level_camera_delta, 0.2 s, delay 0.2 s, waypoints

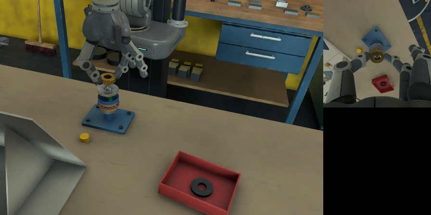R -112 410 697, 0 100 0, 82 0 57, 35, tips 0 -31 175, 30 94 176, 0 28 177, -30 95 176. Camera 565, 5 59 81, 100 -8 0

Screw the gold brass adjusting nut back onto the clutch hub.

R500512500500500500485t500519494i500500500m500471489r500501499
